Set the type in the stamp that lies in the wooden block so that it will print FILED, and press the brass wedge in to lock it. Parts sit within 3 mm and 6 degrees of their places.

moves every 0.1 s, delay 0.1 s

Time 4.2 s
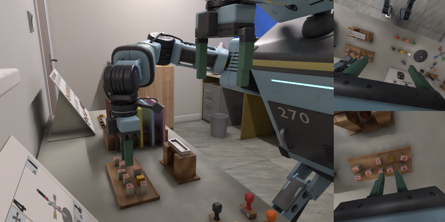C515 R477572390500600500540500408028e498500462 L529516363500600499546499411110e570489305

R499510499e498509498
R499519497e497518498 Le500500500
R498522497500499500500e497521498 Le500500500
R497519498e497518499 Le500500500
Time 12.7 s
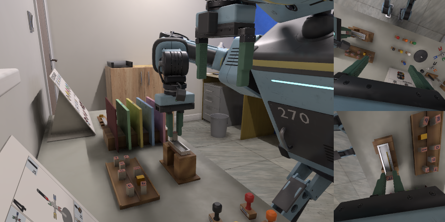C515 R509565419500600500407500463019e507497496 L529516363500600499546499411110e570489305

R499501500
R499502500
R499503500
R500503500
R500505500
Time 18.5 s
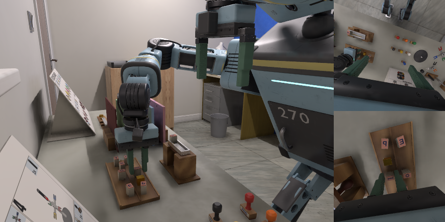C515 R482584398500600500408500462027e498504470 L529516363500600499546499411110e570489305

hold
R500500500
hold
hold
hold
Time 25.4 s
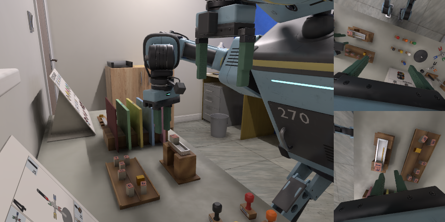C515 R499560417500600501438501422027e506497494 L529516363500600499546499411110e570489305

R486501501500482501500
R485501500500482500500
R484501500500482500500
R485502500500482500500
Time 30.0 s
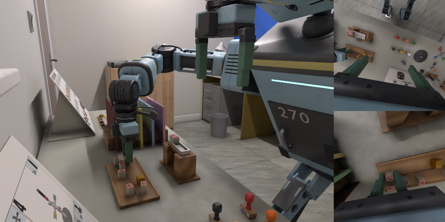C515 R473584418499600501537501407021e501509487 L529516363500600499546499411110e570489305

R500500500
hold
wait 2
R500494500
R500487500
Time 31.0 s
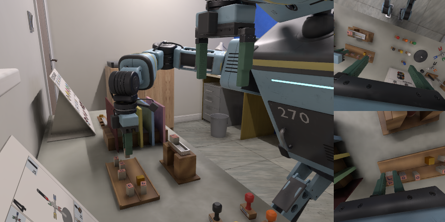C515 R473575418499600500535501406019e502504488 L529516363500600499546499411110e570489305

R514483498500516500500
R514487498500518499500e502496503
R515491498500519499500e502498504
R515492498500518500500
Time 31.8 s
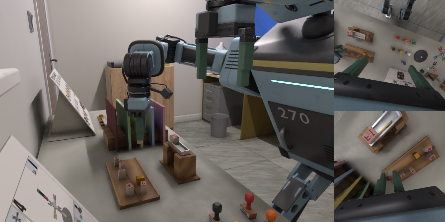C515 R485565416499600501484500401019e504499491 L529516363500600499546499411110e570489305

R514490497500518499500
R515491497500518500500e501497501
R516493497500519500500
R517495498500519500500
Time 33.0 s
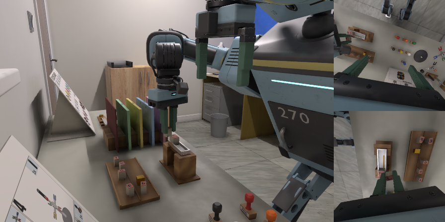C515 R506559413500600501417500445019e505493489 L529516363500600499546499411110e570489305

R514506499500514500500
R509510499500510500500
R504511500
R501508501500502500500
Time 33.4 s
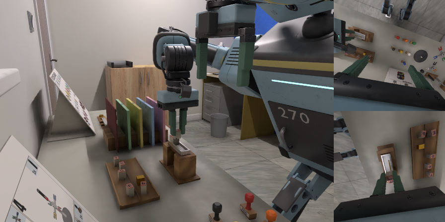C515 R511562412500600501408500462019e505493488 L529516363500600499546499411110e570489305

R500505501
R499503500
hold
R500501501
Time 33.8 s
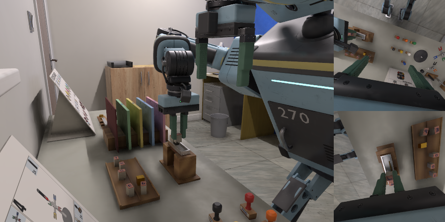C515 R511564413500600501407500462019e505494488 L529516363500600499546499411110e570489305

hold
hold
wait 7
R500500499
R499501499
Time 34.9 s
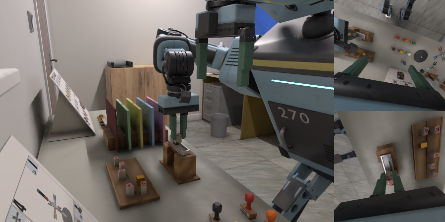C515 R511564413500600501407500462019e505494488 L529516363500600499546499411110e570489305

hold
R500501500
R500502500
R500503500
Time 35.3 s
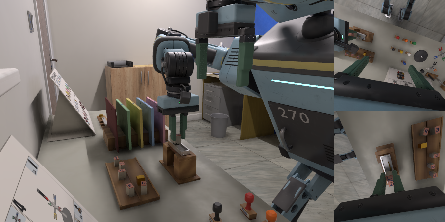C515 R511565413500600501407500462019e504494488 L529516363500600499546499411110e570489305

R501503500
R501504500
R500504500
R499503501
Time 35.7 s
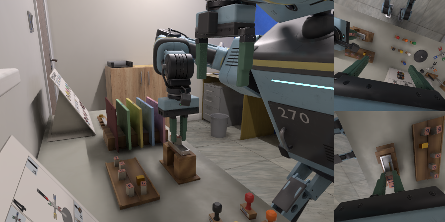C515 R511567413500600501407500462019e504495488 L529516363500600499546499411110e570489305

R499503501
hold
R500501500
hold
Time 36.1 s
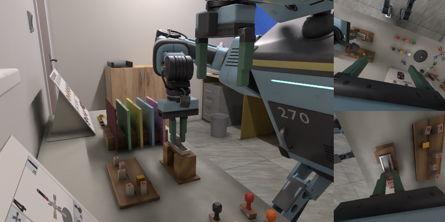C515 R511568413500600501407500462019e504495488 L529516363500600499546499411110e570489305

hold
R500500500500500500514
R500500500500500500508
hold
hold
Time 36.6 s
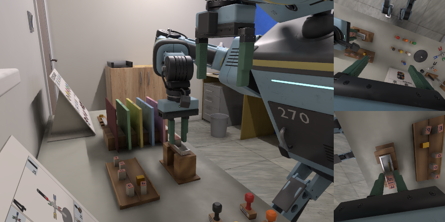C515 R511568413500600501407500462027e504495488 L529516363500600499546499411110e570489305

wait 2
R500496500
R501492499e500501502
R501488499e501499502
R500487500
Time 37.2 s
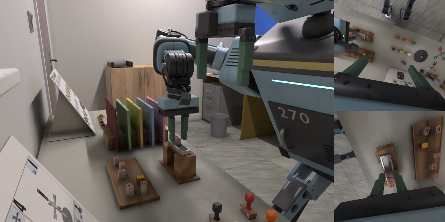C515 R511565413500600501407500462027e504495488 L529516363500600499546499411110e570489305

R499486499
R499488499
R500493499
hold
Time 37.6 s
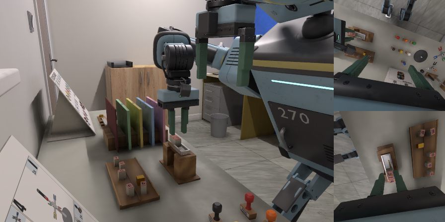C515 R511560412500600501407500462027e505492489 L529516363500600499546499411110e570489305

R500500500
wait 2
B500505500
B500512500
B500520500
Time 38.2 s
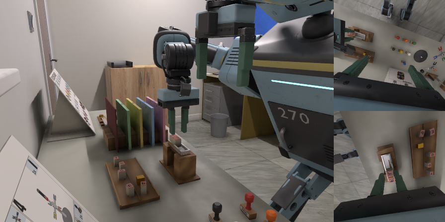C515 R511560412500600500407500462027e506492487 L529516363500600499546499411110e571489304

B500527500
B500530500
B500530500
B500527500
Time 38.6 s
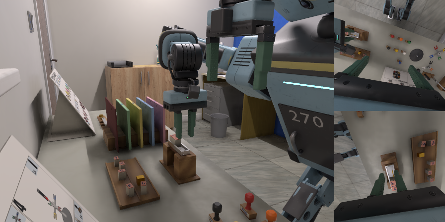C515 R517560401500600501407500462027e512492476 L534516352500600499546499411110e576489293

B500522500
B500515500
B500507500
hold
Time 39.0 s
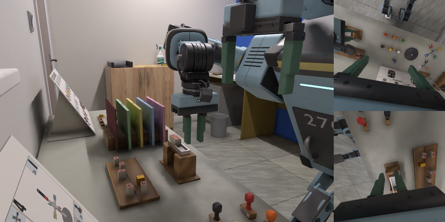C515 R521560393500600501407500462027e515492469 L538516344500600499546499411110e580489286

hold
hold
hold
hold
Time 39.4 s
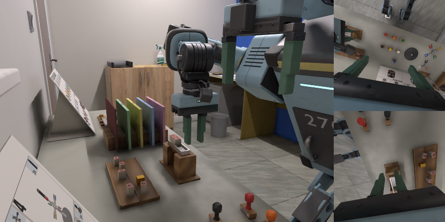C515 R521560394500600501407500462027e515492470 L538516345500600499546499411110e580489287

hold
hold
R498500499500497500500
R495501498500493500500
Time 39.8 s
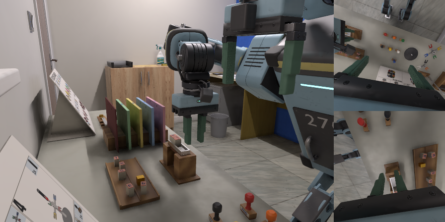C515 R521560393500600501408500461027e515492470 L538516344500600499546499411110e580489287

R491502497500490500500
R488502496500487500500
R486501495500484500500
R486501495500482500500
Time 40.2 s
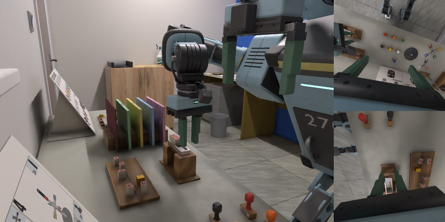C515 R516560392500600501417501444027e514493468 L538516344500600499546499411110e580489287

R485501494500481500500
R485501494500482500500e496507494
R486502494500482500500e496507494
R486502494500482500500
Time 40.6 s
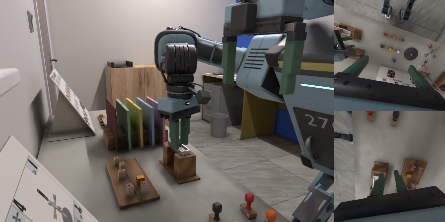C515 R510561389500600501436501424027e513495466 L538516344500600499546499411110e580489286

R486502494500482500500
R486502494500482500500
R486502494500482501500
R485502493500481501500
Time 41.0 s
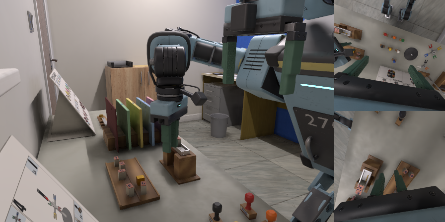C515 R504562387500600501459501409027e512496463 L538516344500600499546499411110e580489286

R485502493500481500500
R485503493500482500500
R486503494500482500500e497506495
R486504495500482500500e497507495
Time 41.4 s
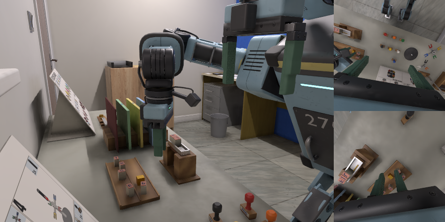C515 R497563384500600501485501401027e510497459 L538516344500600499546499411110e580489286

R485506494500482500500e497507494
R485509494500482500500
R484510494500481500500
R484509494500481500500
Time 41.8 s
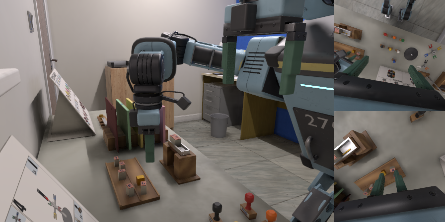C515 R491566382500600501513501401027e509500456 L538516344500600499546499411110e580490287

R484510494500482500500
R484511495500482501500
R485513495500482501500
R486515495500483500500
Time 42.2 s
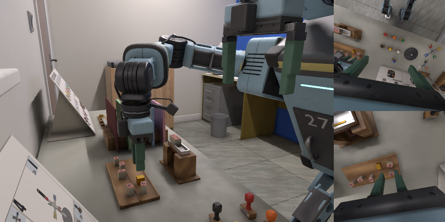C515 R484571379499600501539501408027e507503452 L538516344500600499546499411110e580490287

R490518496499488500500
R496520497499493500500e498513496 Le500500500
R498516499e498511497
R499510500e499505498
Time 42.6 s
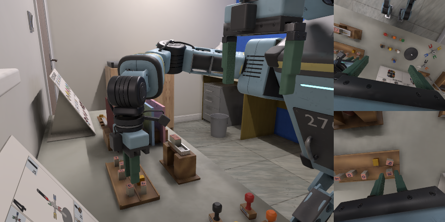C515 R482579378500600500551500414027e506508449 L538516344500600499546499411110e580489287

R499505500e499503498
R499504500
hold
R499501500
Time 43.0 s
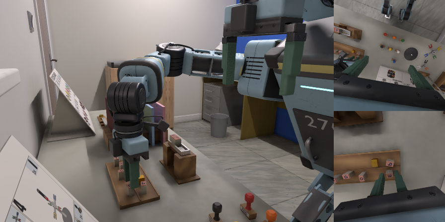C515 R481580378500600500550500414027e506509449 L538516344500600499546499411110e580490287

hold
hold
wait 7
R500501500
R500502500
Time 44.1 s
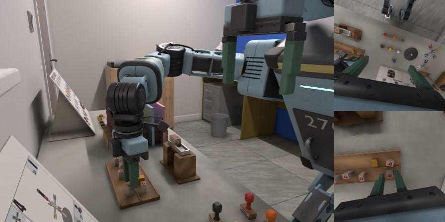C515 R481581378499600500550500414027e506509449 L538516344500600499546499411110e580490287

R500503500
R500504500
R500505500
R500505500
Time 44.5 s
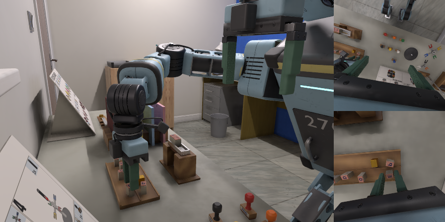C515 R481582378500600500550500414027e506510449 L538516344500600499546499411110e580490287

R500505500
R500504500
R500502500
R500501500
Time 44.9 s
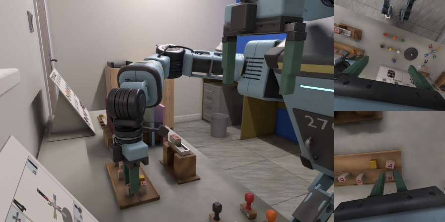C515 R481584378500600500550500414027e506510449 L538516344500600499546499411110e580490287

hold
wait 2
R500500500500500500473
hold
hold
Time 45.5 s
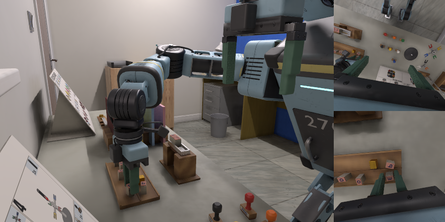C515 R481584378499600500550500414020e506510449 L538516344500600499546499411110e580490287

hold
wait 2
R501495500
R501488501
R501480500
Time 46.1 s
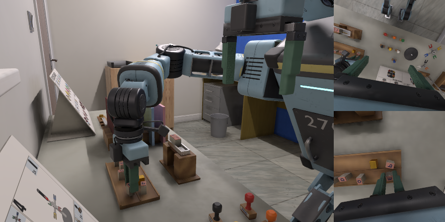C515 R481582378499600500550500414019e506509449 L538516344500600499546499411110e580490287

R501476501501501500500
R505476504501507500500
R508479508500513500500
R510484509500516500500e503495515
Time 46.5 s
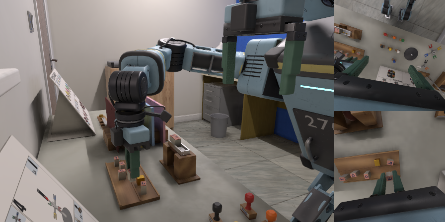C515 R483572380499600500542501409019e507504452 L538516344500600499546499411110e580490287

R511488510500518499500e503495514
R511492510500519499500e503494512
R510492509500519500500e503495511
R510493509500518500500
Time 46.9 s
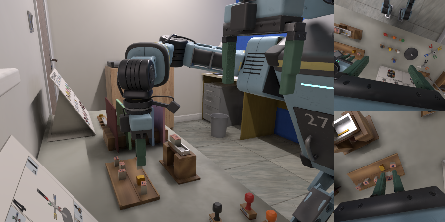C515 R488568384500600500515501401019e509502457 L538516344500600499546499411110e580489286

R510492510500518500500
R510491511500518500500
R511491511500519500500
R511490510500519500500
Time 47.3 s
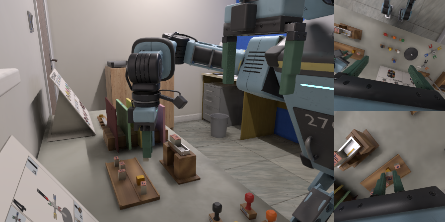C515 R492564388499600500488500401019e511499463 L538516344500600499546499411110e580489286

R511490510500518499500
R511492510500518499500
R511495511500518500500e504500511
R512497513501518500500
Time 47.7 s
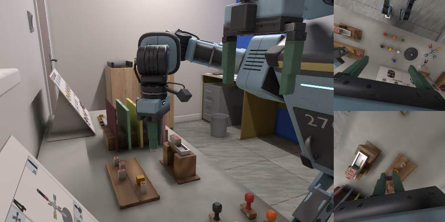C515 R497561392500600500461500408019e513497468 L538516344500600499546499411110e580489286

R513498514500519500500
R513498513500519500500
R513498513500518500500
R513499514500518500500
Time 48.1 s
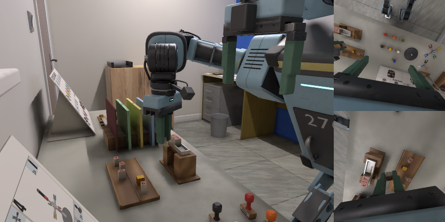C515 R502560398500600501438500422019e516497474 L538516344500600499546499411110e580490286

R513499514500519500500
R513499514500519499500e506505513
R513498514500518499500
R513499514500518500500
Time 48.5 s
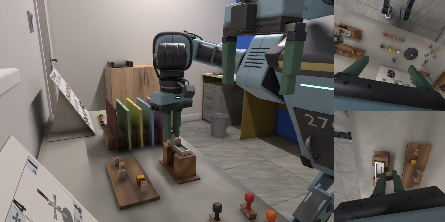C515 R508559404500600500418500442019e519498481 L538516344500600499546499411110e580490286

R513500512500517500500
R511505509501514500500
R507510506501510500500
R503511503500505500500
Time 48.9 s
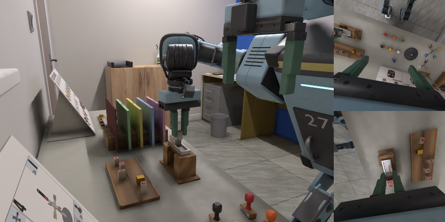C515 R512561408500600501408500461019e521499485 L538516344500600499546499411110e580490287

R501509501
R500506500
R500504500
R500502500
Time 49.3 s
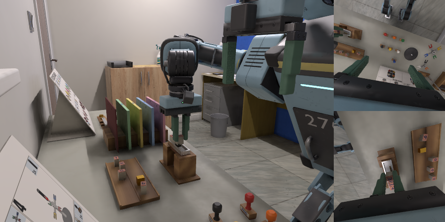C515 R513564409500600501407500462019e521500485 L538516344500600499546499411110e580490287

R500501500
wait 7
R500500501
R500501502
hold
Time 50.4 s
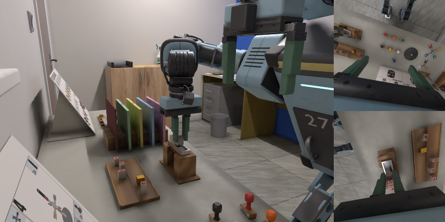C515 R513565409500600501407500462019e521500486 L538516344500600499546499411110e580490287

R500501501
R501502500
R501503500
R500503500
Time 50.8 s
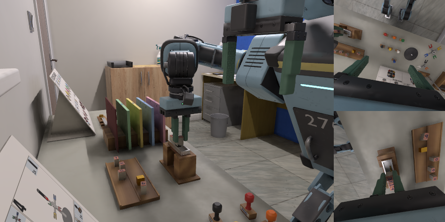C515 R513565409500600501407500462019e521500486 L538516344500600499546499411110e580490287

R500503500
R501503500
R501503501
R501503501
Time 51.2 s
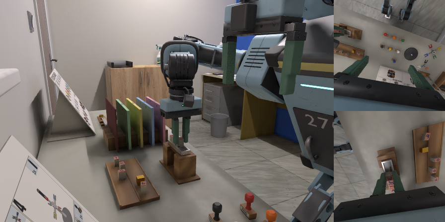C515 R513567409500600501407500462019e521501486 L538516344500600499546499411110e580490287

hold
R500502501
hold
R500501501
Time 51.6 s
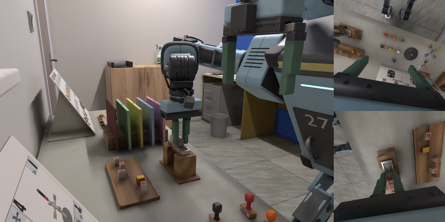C515 R513568410500600501407500462019e521501486 L538516344500600499546499411110e580490287

R500500501
hold
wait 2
R501500500500500500514
R500500500500500500508
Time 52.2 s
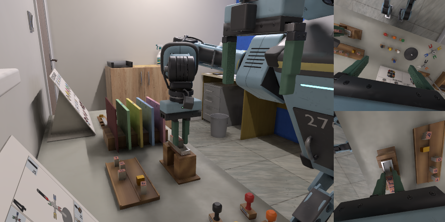C515 R513568410500600501407500462019e521501486 L538516344500600499546499411110e580490287

hold
hold
hold
hold
R500494500
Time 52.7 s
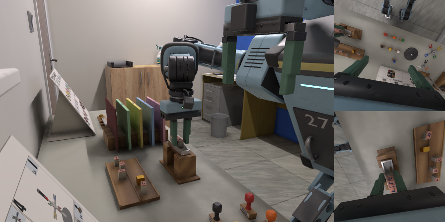C515 R513568410500600501407500462027e521501486 L538516344500600499546499411110e580490287

R500488500
R497484499500497500500
R494483498500493500500e500497499
R491488499500489500500
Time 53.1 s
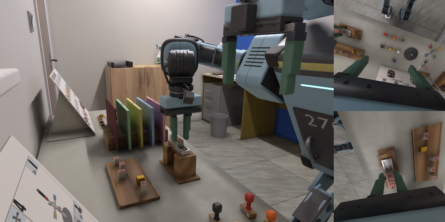C515 R512562410500600500409500459027e522499486 L538516344500600499546499411110e580489287

R488496500500485500500
R485500500500483500500
R485501499500482500500
R485501499500482500500
